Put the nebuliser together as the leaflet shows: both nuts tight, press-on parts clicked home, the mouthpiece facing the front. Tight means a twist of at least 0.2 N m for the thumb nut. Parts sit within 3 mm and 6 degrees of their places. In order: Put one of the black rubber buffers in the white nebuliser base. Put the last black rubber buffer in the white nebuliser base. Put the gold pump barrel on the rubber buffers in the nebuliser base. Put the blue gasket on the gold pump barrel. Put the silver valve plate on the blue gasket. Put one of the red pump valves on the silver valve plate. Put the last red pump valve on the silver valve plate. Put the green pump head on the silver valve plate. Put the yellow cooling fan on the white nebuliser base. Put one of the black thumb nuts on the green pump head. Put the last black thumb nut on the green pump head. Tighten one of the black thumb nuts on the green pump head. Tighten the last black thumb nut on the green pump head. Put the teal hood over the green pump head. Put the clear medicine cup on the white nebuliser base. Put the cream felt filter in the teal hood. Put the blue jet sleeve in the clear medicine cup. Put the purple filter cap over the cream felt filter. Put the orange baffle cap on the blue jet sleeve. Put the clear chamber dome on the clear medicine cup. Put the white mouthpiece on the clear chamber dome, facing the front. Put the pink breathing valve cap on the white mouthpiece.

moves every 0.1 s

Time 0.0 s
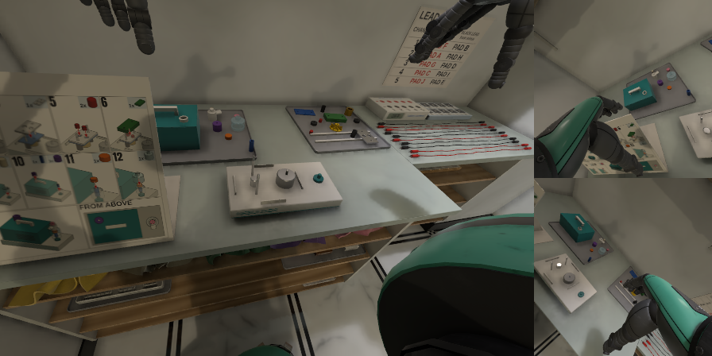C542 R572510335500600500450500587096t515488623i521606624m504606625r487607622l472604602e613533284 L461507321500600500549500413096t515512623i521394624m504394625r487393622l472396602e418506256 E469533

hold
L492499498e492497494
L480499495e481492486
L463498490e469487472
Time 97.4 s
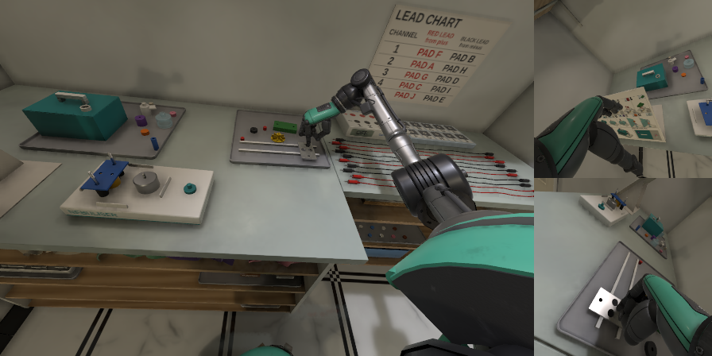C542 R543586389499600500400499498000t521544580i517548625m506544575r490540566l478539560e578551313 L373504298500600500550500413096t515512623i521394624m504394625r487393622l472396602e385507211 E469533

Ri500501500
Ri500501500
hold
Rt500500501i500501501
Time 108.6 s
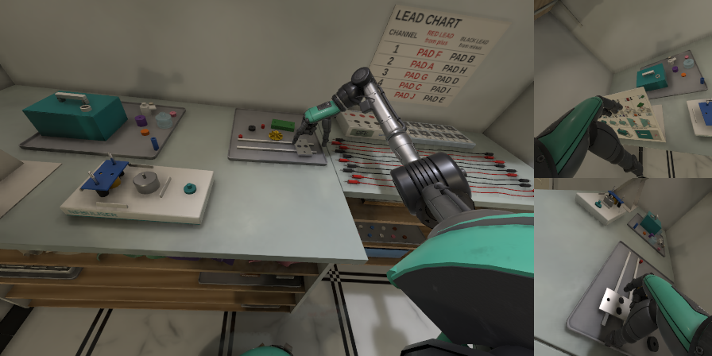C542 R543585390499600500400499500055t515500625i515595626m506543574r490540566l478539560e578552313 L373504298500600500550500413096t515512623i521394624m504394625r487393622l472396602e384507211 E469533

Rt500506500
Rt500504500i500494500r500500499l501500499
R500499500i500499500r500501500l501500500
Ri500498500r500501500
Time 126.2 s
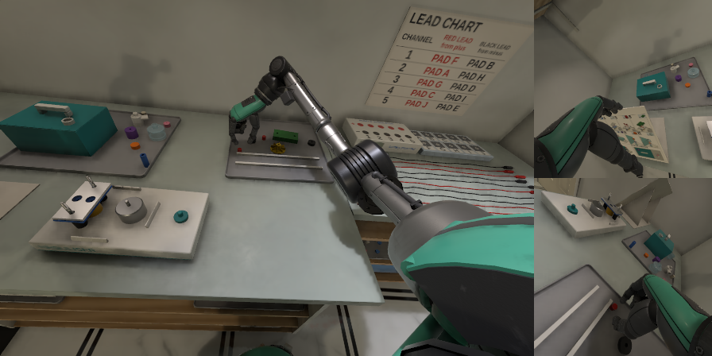C542 R488585380499600500404499473015t515525624i515567625m507544574r490540566l479539559e549553319 L373504298500600500550500413096t515512623i521394624m504394625r487393622l472396602e385507211 E469533

R498502498t500501500
R498503497t501508498i501492498m500500499r500501499l500500499
R497504497t500501500i499500500m500500501r500501500l500500501
R497504497t500505499i500495499m500500499r500500499l500500499
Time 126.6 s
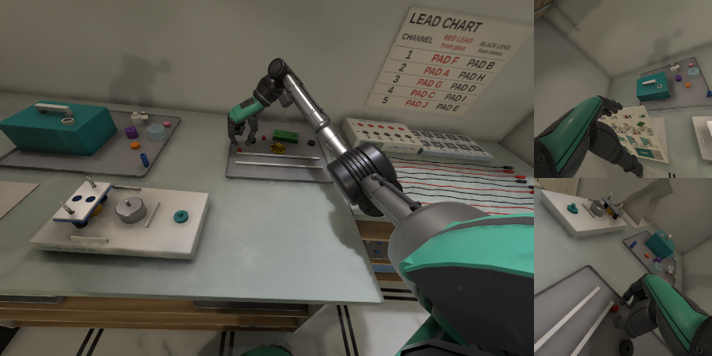C542 R487586379499600500404499473008t516530623i516562624m507544573r490541565l479539559e549554319 L373504298500600500550500413096t515512623i521394624m504394625r487393622l472396602e385507211 E469533

R497503498t499498501i499504501m500500501r500500501l500500501
R498503498t500501500i501499500l501500500
R499504499t500498501i500503501l500500501
R500504500
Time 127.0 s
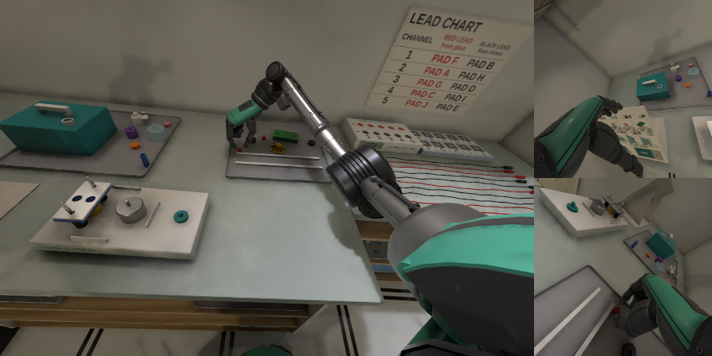C542 R486587379499600500404499473010t515529624i516564625m507544574r490540566l479539560e549555319 L373504298500600500550500413096t515512623i521394624m504394625r487393622l472396602e385507211 E469533

R500504500
R500504500
R500504500
R500504500
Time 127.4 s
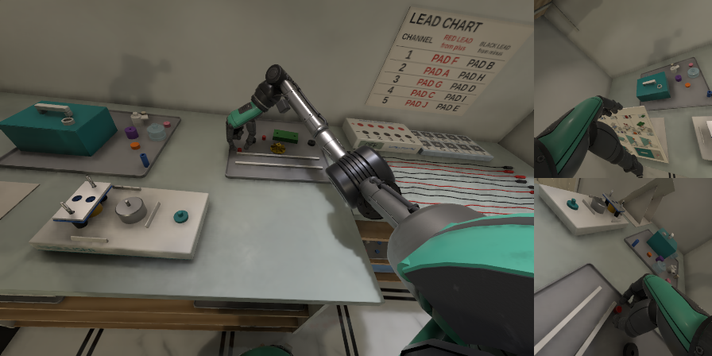C542 R486589379499600500404499473012t515528624i516565625m507544574r490541566l478539560e549555318 L373504298500600500550500413096t515512623i521394624m504394625r487393622l472396602e385507211 E469533

R500504499
R500504499
R501503500
R501503500
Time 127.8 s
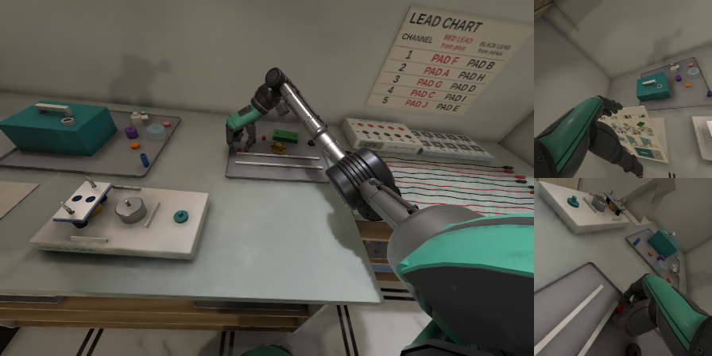C542 R486591379499600500404499473012t515528624i516565625m507544574r490541566l478539560e549556318 L373504298500600500550500413096t515512623i521394624m504394625r487393622l472396602e385507211 E469533

R500504500
R500500500
Ri499501500
hold
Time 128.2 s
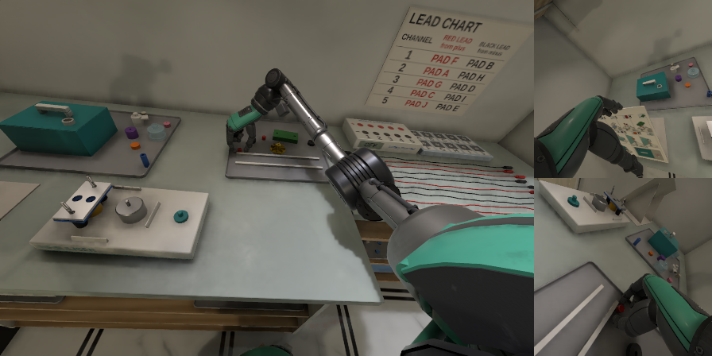C542 R486591379499600500404499473012t515528624i515565625m507544574r490541566l478539560e549556318 L373504298500600500550500413096t515512623i521394624m504394625r487393622l472396602e385507211 E469533

hold
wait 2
R500498500t499502500i500499500
R500496500t500505500i501496500
R500496500t500505500i501495500
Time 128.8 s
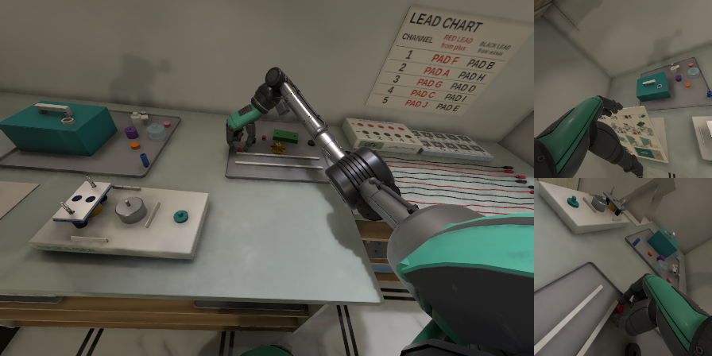C542 R486590379499600500404499473008t515531624i515563625m507544574r490541566l478539560e549556318 L373504298500600500550500413096t515512623i521394624m504394625r487393622l472396602e385507211 E469533

Rt500505500i500495500
Rt500505500i500495500
Ri500495500
Rt500502499i500498499
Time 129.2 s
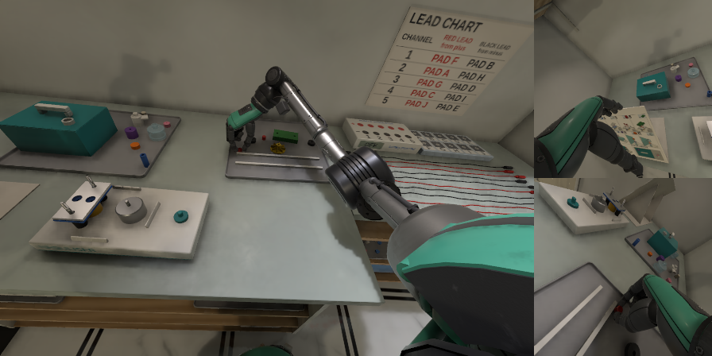C542 R486590379499600500404499473003t515534625i515560626m507544574r490541566l478539560e549556318 L373504298500600500550500413096t515512623i521394624m504394625r487393622l472396602e385507211 E469533

Rt500506498i501494498m500500498r500500498l501500498
R500500500499500499500t501509497i502492497m500500497r500500497
Ri501492497l501500497
R500499499500500500500i501491497m500500497r500500497l501500497
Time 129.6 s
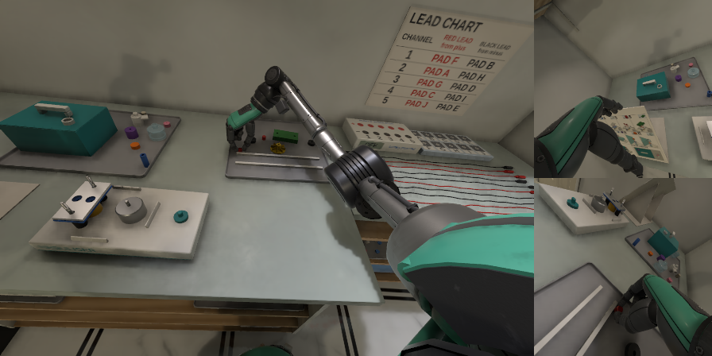C542 R486590379500600499404500473002t515535624i516559625m507544571r490540563l479539557e548555318 L373504298500600500550500413096t515512623i521394624m504394625r487393622l472396602e385507211 E469533

Rm500500497r500500497
Ri501492498m500500497l500500498
R500498500m500500497r500500497l500500498
R500486499
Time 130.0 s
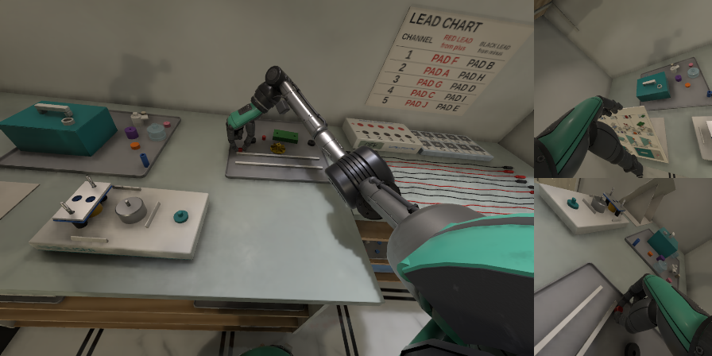C542 R486589379500600500404500473002t515535624i516559625m507544568r491540560l479539555e549556318 L373504298500600500550500413096t515512623i521394624m504394625r487393622l472396602e385507211 E469533

R498472496m500500497r500500497l500501498
R490460483500501500500
R480457467500503500500m500500497r499501498l500501498
R472466453500504500500
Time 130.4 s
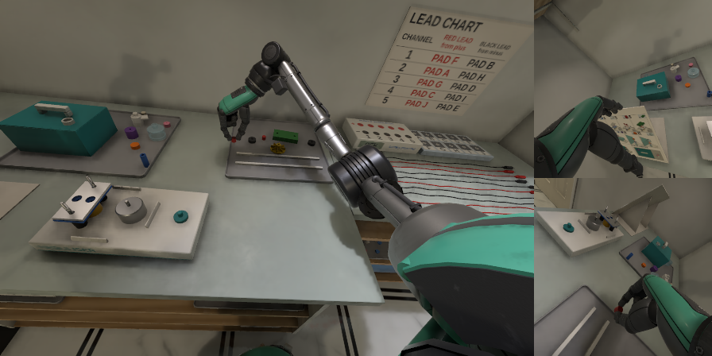C542 R481574370499600500403499475002t515535624i516559626m507544565r490541558l479540552e550555319 L373504298500600500550500413096t515512623i521394624m504394625r487393622l472396602e384507211 E469533

R467478446500505500500m500501497l500501498
R464487443499505500500r500501499
R463489442499505500500
R462489442499506500500
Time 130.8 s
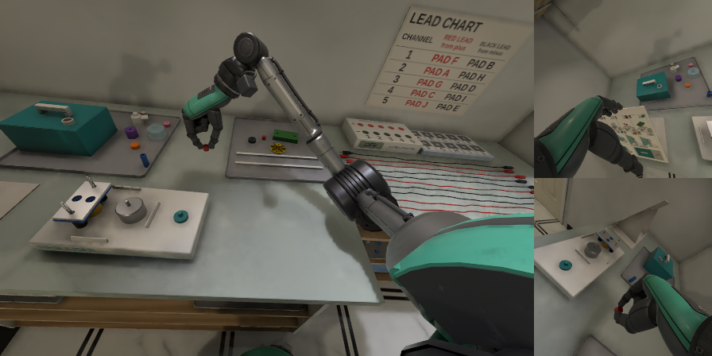C542 R466567346499600500402499482003t515535624i516559626m507545562r490542557l478541551e549562316 L373504298500600500550500413096t515512623i521394624m504394625r487393622l472396602e385507211 E469533

R460489444500506500500r500502499l500501500
R457487447500506500500
R454486450500506501500
R449485455499506501500
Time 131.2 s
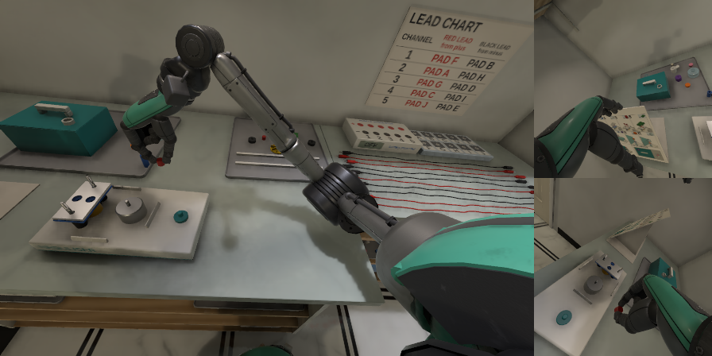C542 R448562325499600500400499491003t515535624i516559626m507545562r490543556l478542551e539563314 L373504298500600500550500413096t515512623i521394624m504394625r487393622l472396602e385507211 E469533

R445484461500505501500
R441484468500505500500e457474499
R440490475500505501500e465464502
R448508483500504501500e474477499
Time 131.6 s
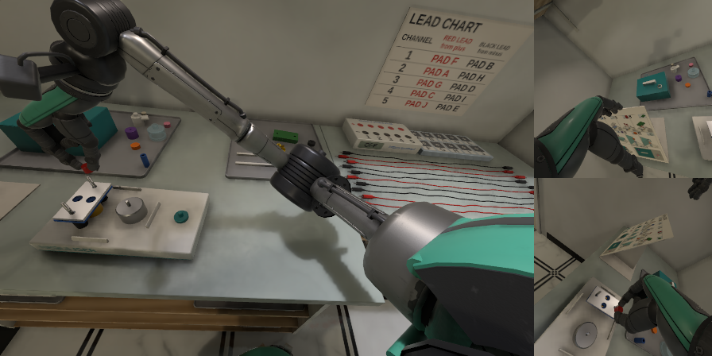C542 R424557312499600499400499498003t515535624i516559626m507545562r490543556l478542551e522554314 L373504299500600500550500413096t515512623i521394624m504394625r487393622l472396602e385507211 E469533

R462527488500503501500e482498492
R479534494
R493527499
R500517501
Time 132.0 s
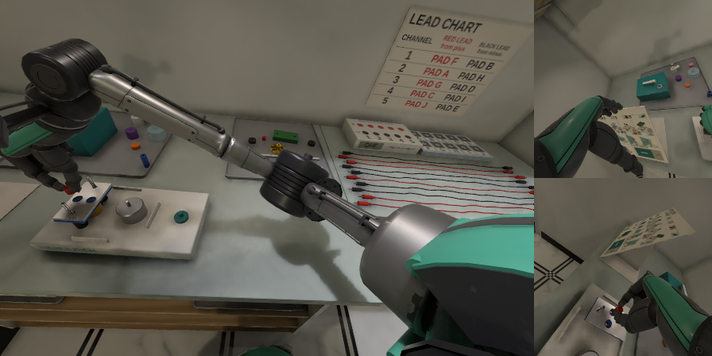C542 R416569309499600499400499500003t515535624i516559626m507545562r490543556l478542551e517555311 L373504299500600500550500413096t515512623i521394624m504394625r487393622l472396602e385507211 E469533

R501507501
hold
hold
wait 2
R501500500
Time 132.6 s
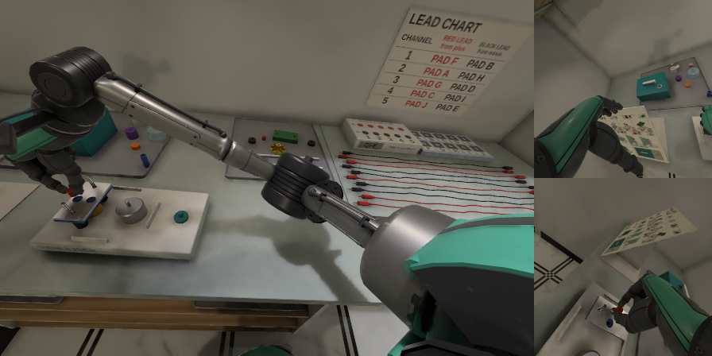C542 R416570310499600499400499500003t515535624i516559626m507545562r490543556l478542551e518556311 L373504299500600500550500413096t515512623i521394624m504394625r487393622l472396602e385507211 E469533

R500502500499500501500
R500503499
R500504500
R500503500
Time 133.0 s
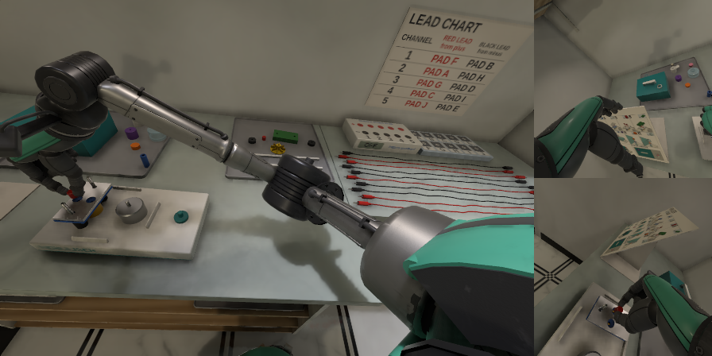C542 R416571309498600498400498500003t515535624i516559626m507545562r490543556l478542551e518557311 L373504299500600500550500413096t515512623i521394624m504394625r487393622l472396602e385507211 E469533

R500504500
R500503499
R501503499
R501503500
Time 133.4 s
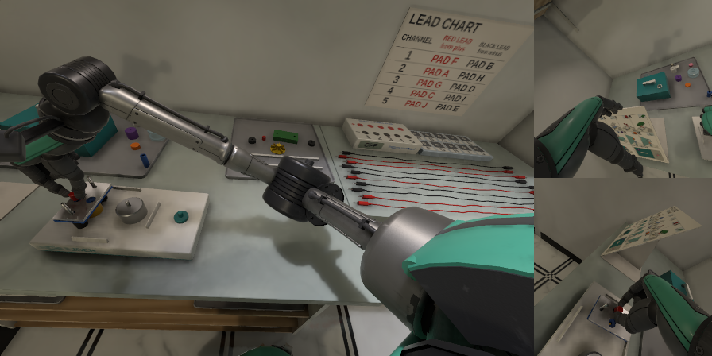C542 R416572309498600498400498500003t515535624i516559626m507545562r490543556l478542551e518558310 L373504299500600500550500413096t515512623i521394624m504394625r487393622l472396602e385507211 E469533

R500504500
R500503500
R500503500
R500503500
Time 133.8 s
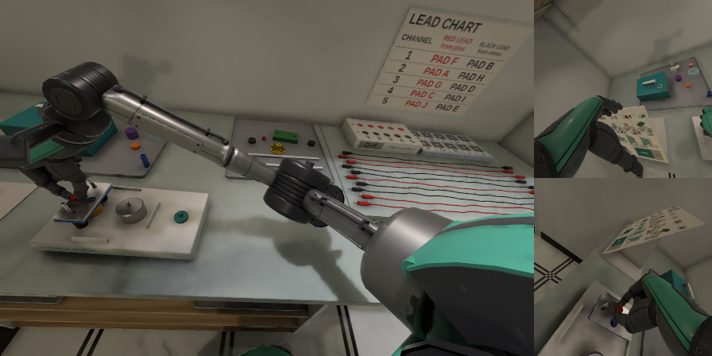C542 R416574309498600498400498500003t515535624i516559626m507545562r490543556l478542551e519558310 L373504299500600500550500413096t515512623i521394624m504394625r487393622l472396602e385507211 E469533

R500504500
R500500500
hold
hold
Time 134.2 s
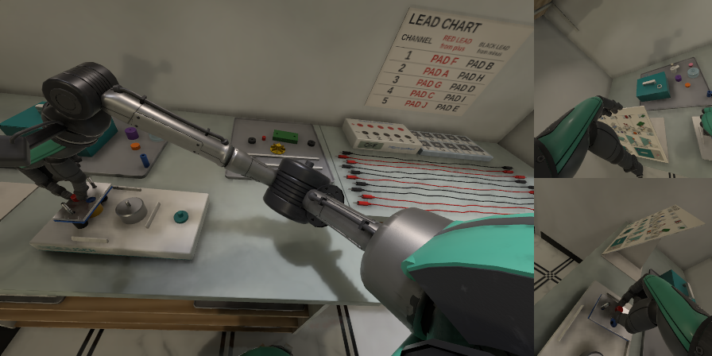C542 R416574309498600498400498500003t515535624i516559626m507545562r490543556l478542551e519558310 L373504299500600500550500413096t515512623i521394624m504394625r487393622l472396602e384507211 E469533

hold
hold
hold
Rt501504499i501495499
Rt501500500i500499500
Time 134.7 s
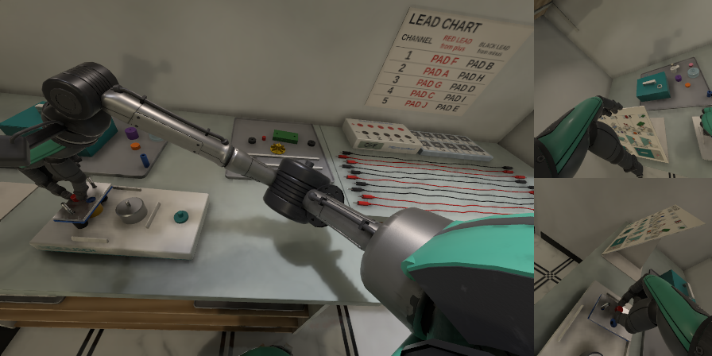C542 R416574309498600498400498500003t516535624i516560626m507545562r490543556l478542551e519558310 L373504299500600500550500413096t515512623i521394624m504394625r487393622l472396602e384507211 E469533

Rt500499500i500501500
Rt500498500i500501500
Rt500497500i500502499
Rt500496500i500502499
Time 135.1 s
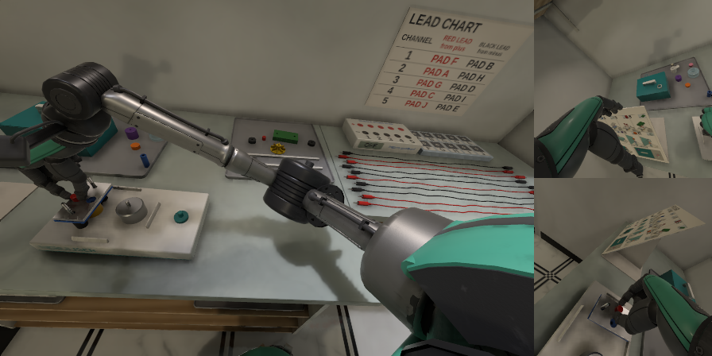C542 R416574309498600498400498500006t516533624i516562626m507545562r490543556l478542551e519558310 L373504299500600500550500413096t515512623i521394624m504394625r487393622l472396602e385507211 E469533

Rt499492500i499506499m500499504r500498503l501498502
Rt499494500i499505500m500500505r500499503l500499503
Rt500497500m499498508r500498507l501498506
Rm499500505r500500504l500499504
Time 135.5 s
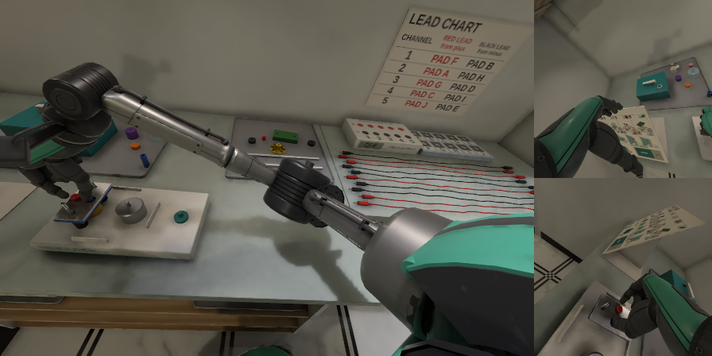C542 R416574309498600498400498500014t515527624i515567625m506544569r490541561l478540555e519559310 L373504299500600500550500413096t515512623i521394624m504394625r487393622l472396602e385507211 E469533

R500491500m499501504r500499502
R500478500m500500502r500500502l500500502
R505464504500502500500m500500502
R513454511500504499500m500500502
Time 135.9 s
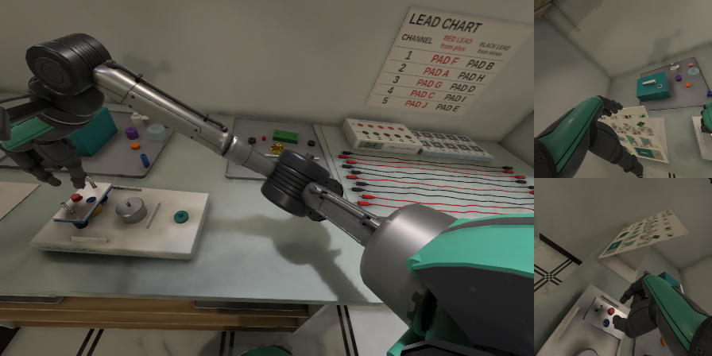C542 R417564311498600498400498501014t515527624i515567625m506544572r490541564l478540558e518555311 L373504299500600500550500413096t515512623i521394624m504394625r487393622l472396602e385507211 E469533

R526459523500507500500m500500502r500500502l500500501
R538476536500510500500m500500502
R547495545500512500500
R549505548500513499500m500500501r500499501l501500501
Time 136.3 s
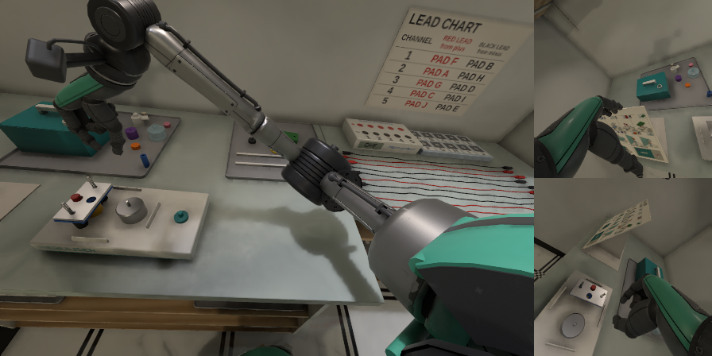C542 R433556326498600499401498516013t515527624i515567625m506544574r490541565l478540559e527552316 L373504299500600500550500413096t515512623i521394624m504394625r487393622l472396602e384507211 E469533

R548509547500515499500
R548510547500516499500
R548510546500517499500
R548510547500518499500
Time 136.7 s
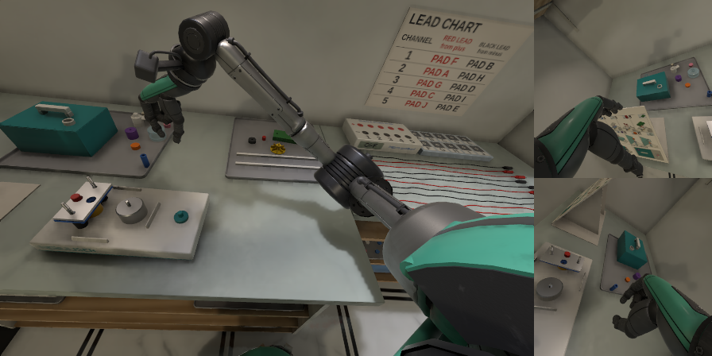C542 R453560346498600499408499538013t515527624i515567625m506544574r490540566l479540559e543555318 L373504299500600500550500413096t515512623i521394624m504394625r487393622l472396602e385507211 E469533

R548510547500518499500l500499500e537500500
R548511547500518499500
R548510547501518500500
R548510546501518500500
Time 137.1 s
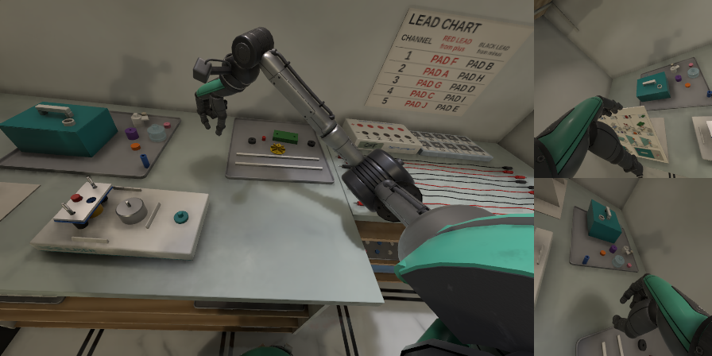C542 R472565366499600500420499561013t515527624i515567625m506544574r490540566l479539559e558556318 L373504299500600500550500413096t515512623i521394624m504394625r487393622l472396602e384507211 E469533

R548510547500517499500
R548510547500516499500
R547511547500515499500
R547514546500515500500
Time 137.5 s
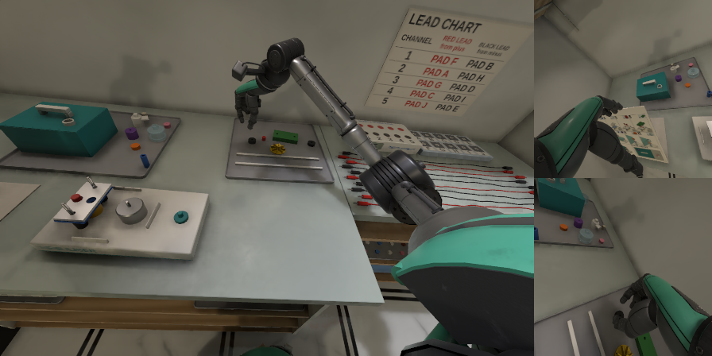C542 R492570385500600499436501577013t515527624i515567625m506544574r490540566l479539559e566555317 L373504299500600500550500413096t515512623i521394624m504394625r487393622l472396602e384508211 E469533

R543519542501513500500
R537528536501510499500
R526532526501508499500
R514529515501505500500
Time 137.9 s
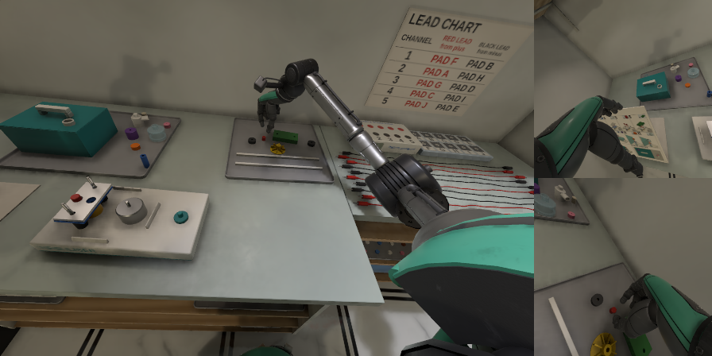C542 R506581399500600499448501585013t515527624i515567625m506544574r490540566l479539559e569556315 L373504299500600500550500413096t515512623i521394624m504394625r487393622l472396602e384507211 E469533

R505519505501503500500
R501509501
hold
R500501499
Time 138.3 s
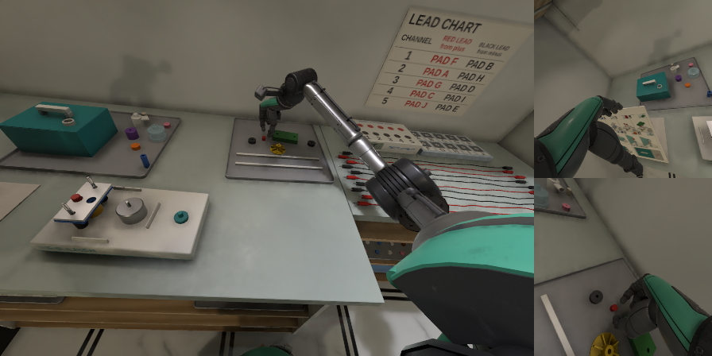C542 R507585399500600500449500586013t515527624i515567625m506544574r490540566l479539559e569557315 L373504299500600500550500413096t515512623i521394624m504394625r487393622l472396602e384508211 E469533

hold
hold
hold
R499500500
R498502501
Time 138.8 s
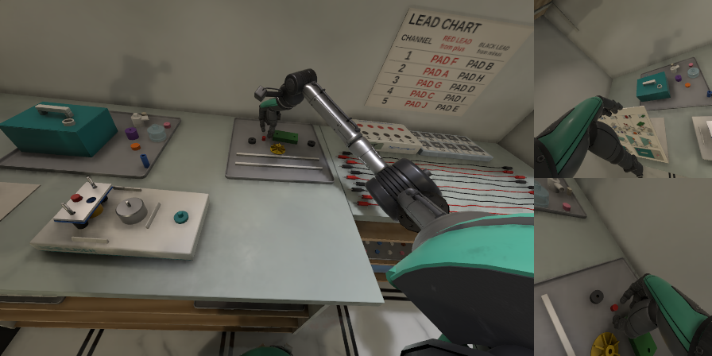C542 R506585399500600500449500586013t515527624i515567625m506544574r490540566l479539559e569558314 L373504299500600500550500413096t515512623i521394624m504394625r487393622l472396602e384508211 E469533

R498503502
R498503502
R498503502
R498504502
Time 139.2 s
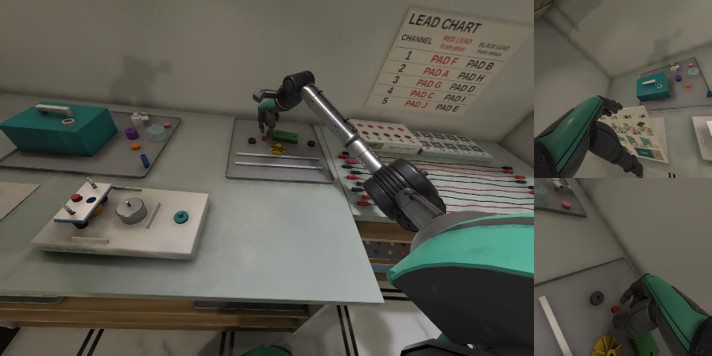C542 R506587400500600500449500586013t515527624i515567625m506544574r490540566l479539559e568558315 L373504299500600500550500413096t515512623i521394624m504394625r487393622l472396602e384508211 E469533

R498504501
R499504500
R500504500
R500504500
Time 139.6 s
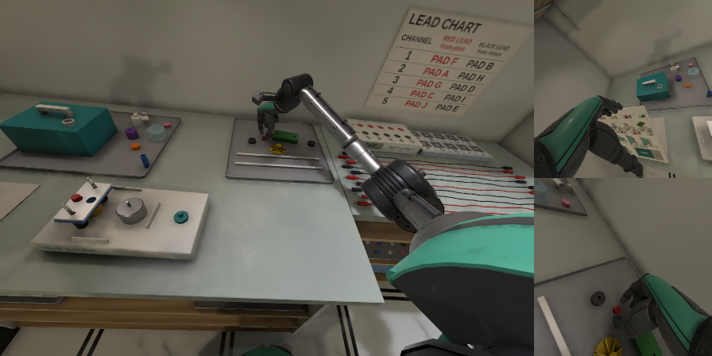C542 R505589401500600500449500586013t515527624i515567625m506544574r490540566l479539559e568558315 L373504299500600500550500413096t515512623i521394624m504394625r487393622l472396602e384508211 E469533

R500504500
R500504500
R500504500
R500503500
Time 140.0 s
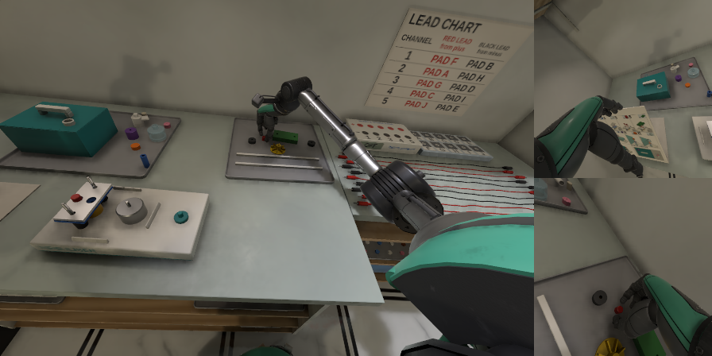C542 R505591401500600500449500586013t515527624i515567625m506544574r490540566l479539559e568559314 L373504299500600500550500413096t515512623i521394624m504394625r487393622l472396602e384508211 E469533

R500503500
R500503500
R500504500
R501504500
